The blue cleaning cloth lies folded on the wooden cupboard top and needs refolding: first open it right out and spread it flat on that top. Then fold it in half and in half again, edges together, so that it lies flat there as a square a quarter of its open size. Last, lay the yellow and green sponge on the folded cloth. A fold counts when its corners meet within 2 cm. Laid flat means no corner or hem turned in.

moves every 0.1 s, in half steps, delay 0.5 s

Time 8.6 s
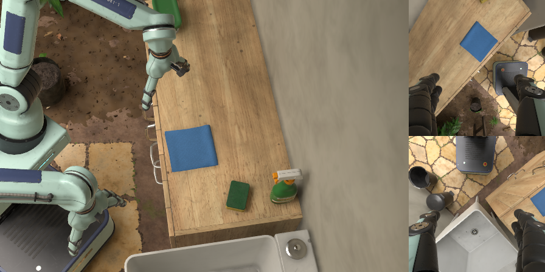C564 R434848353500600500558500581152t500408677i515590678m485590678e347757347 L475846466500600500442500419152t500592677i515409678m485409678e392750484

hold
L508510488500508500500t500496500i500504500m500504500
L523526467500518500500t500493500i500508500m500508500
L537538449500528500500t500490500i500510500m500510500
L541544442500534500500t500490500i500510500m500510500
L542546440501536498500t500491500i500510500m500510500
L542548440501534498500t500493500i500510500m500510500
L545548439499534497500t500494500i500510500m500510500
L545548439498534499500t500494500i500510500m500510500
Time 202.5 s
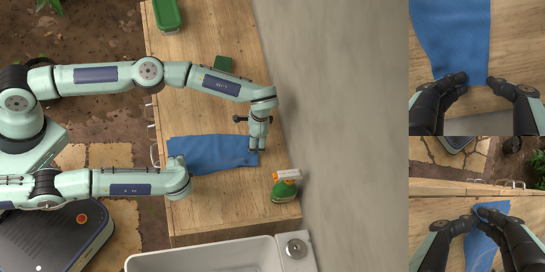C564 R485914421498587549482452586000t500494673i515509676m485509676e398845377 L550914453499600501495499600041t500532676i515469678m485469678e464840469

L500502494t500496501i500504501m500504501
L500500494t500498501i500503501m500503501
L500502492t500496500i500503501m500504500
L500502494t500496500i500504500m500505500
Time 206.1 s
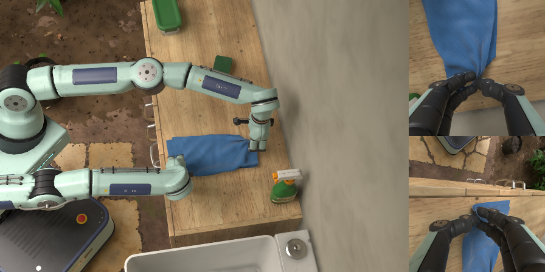C564 R485914421498587549482451586000t500494673i515509676m485509676e398844378 L550908449500600500495500600000t500506673i515490676m485490676e464836468

R492500533 L486486538500494500500
R491500535 L488476530500494500500
R491500535 L494466513500496500500
R491498529 L499466497500496500500
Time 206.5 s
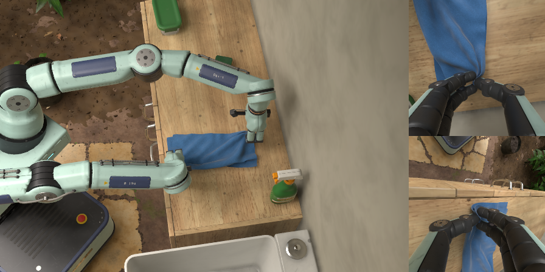C564 R483913427498587549482451586000t500494673i515509676m485509676e398838382 L547907458500600500492500600000t500506673i515490676m485490677e461834480

R495500517 L500476492
hold
hold
hold
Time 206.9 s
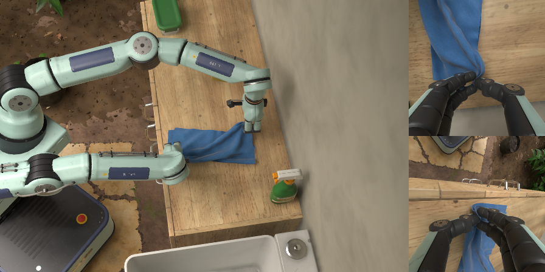C564 R482914435498587549482452586000t500494673i515509676m485509676e397836386 L545902464500600500489500599000t500506673i515490676m485490677e459830486

hold
R501498498 L496484486501500498500
L494470471501500496500
R499500496 L491454455500500492500e495472509
R501500496 L490448446500500492500e492472506
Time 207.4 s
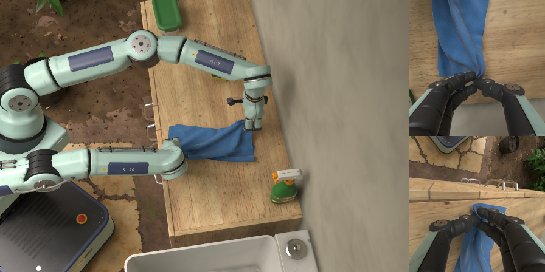C564 R481914437498587549482452586000t500494673i515509676m485509676e396835388 L545899463500600500487500599000t500506673i515490676m485490677e459828485

R501500496 L491446443501500490500e496468499
R501500496 L491450434501500490500e496470492
R502498494 L491464428501500490500e500478485
R501500496 L494478425502500492500e502486473
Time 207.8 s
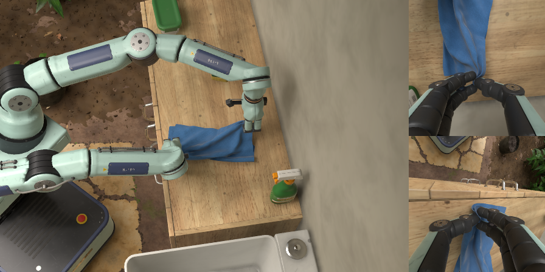C564 R481913436498587549482452586000t500494673i515509676m485509676e396835387 L545894458503600501487500599000t500506673i515490676m485490677e458824487

R501500496 L500494420500500492500e508498467
R501500496 L502504419501502490500e511506466
R501500496 L501518423501502490500e513512466
R501500498 L503528425500500492500e513520464
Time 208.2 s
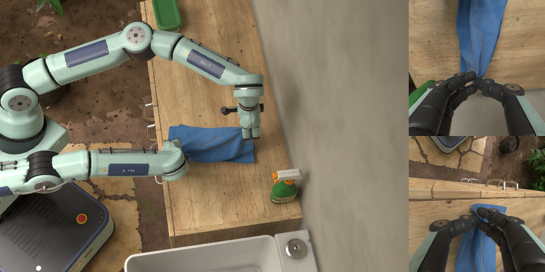C564 R481913435498587549482452586000t500494673i515509676m485509676e397836387 L543884444511599502487500599000t500506673i515490676m485490677e457818485

R501500496 L504542434e515530461
R501500496 L506554441e513536460
R501500496 L507562452e514544462
R501498496 L506566454
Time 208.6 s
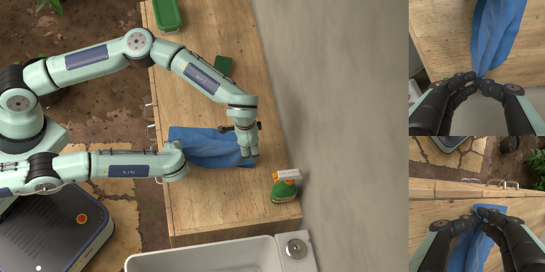C564 R482913435498587549482452586000t500494673i515509676m485509676e397837386 L543885428517598503488499599000t500506673i515490676m485490677e459819478

R501500496 L507568458501500498500
R501500496 L507564458
R501500496 L505554464
L502542473
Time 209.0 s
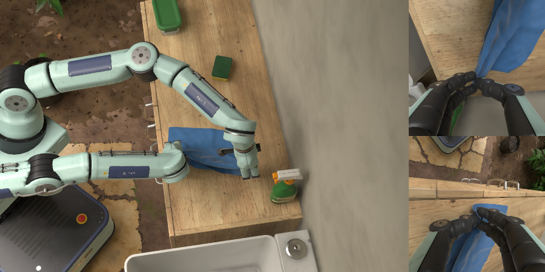C564 R482913434498587549482452586000t500494673i515509676m485509676e397837386 L544895415519598503488499599000t500506673i515490676m485490677e462826469

L502522486
hold
L500498500
hold
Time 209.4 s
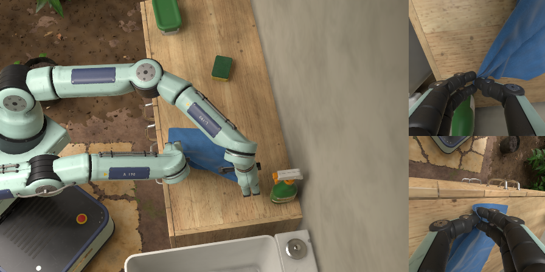C564 R483913433498587549482452586000t500494673i515509676m485509676e397838385 L546909407519598504488499599000t500506673i515490676m485490677e464835461

hold
hold
hold
hold
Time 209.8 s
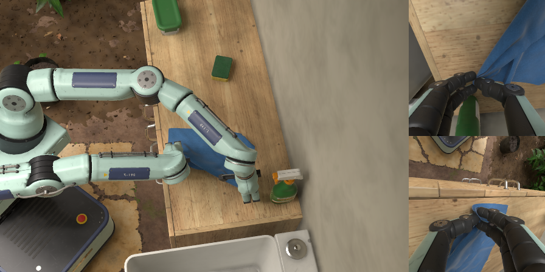C564 R483913433498587549482452586000t500494673i515509676m485509676e397839385 L546912405519598503488499599000t500506673i515490676m485490677e464836459

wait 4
R500490492501500498500 L499482504
R501478484499502496500 L498460508498500499500e500484515
R501464475498502493500 L498438514496500501500
R503458471496502492500 L496426518494500500500
R505454466496502492500 L496414518494500500500
R503450463494502492500 L496412518494498500500
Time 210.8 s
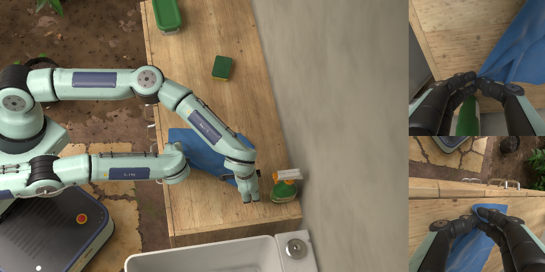C564 R483913433499587549482451586000t500494673i515509676m485509676e397837385 L546911405519598503488499599000t500506673i515490676m485490677e464836459

R503448463494502492500 L496410518495498503500e489456513
R505448466494502492500 L496410520495500503500e490458512
R506450462494504492500 L496408518493500502500e489456509
R504448461494504492500 L497408516494500500500e487454507
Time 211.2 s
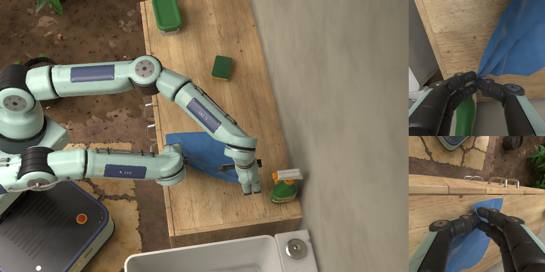C564 R484905427504588548481454587000t500494673i515509676m485509676e395822384 L546896408520598499488503599000t500506673i515490676m485490677e463827465

R503446463495504490500 L499408510494500500500e489456494
R504444461495502490500 L501408504493498502500e489460482
R502446459495502490500e477448486 L503408499491498501500
R502444459493504489500e474446488 L504408495492498500500
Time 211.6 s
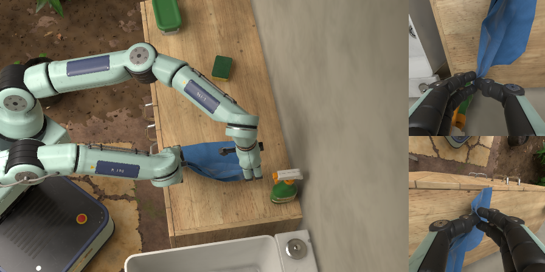C564 R485894419511589544480459589000t500494673i515509676m485509676e392809383 L545877412519598495487507599000t500506673i515490676m485490677e461818468

R504444461493504487500 L504410493492500500500
R503446463493504487500 L505414491492500500500
R502456467493504489500 L504430493492498498500
R501466475 L502446494493498496500
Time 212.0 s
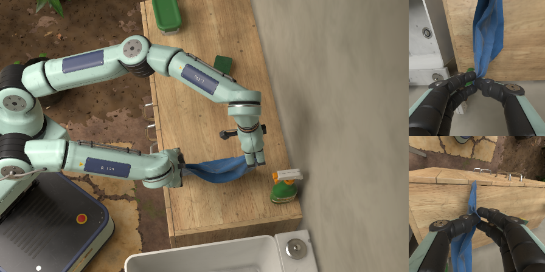C564 R486883410518590540479464591000t500494673i515509676m485509676e387798382 L545857414518598490486513598000t500506673i515490676m485490677e458809466

R502480488497502497500 L501470498
L501490498
R500500500
hold
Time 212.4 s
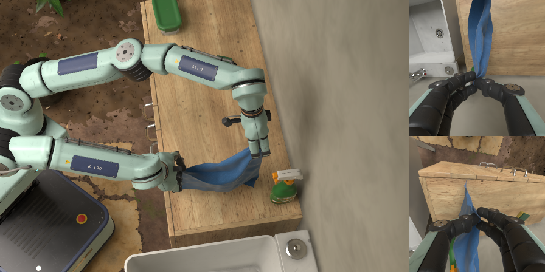C564 R487872402527589535479470593000t500494673i515509676m485508676e382788380 L546839412519597484486519597000t500506673i515490676m485490677e456802457

hold
hold
hold
hold
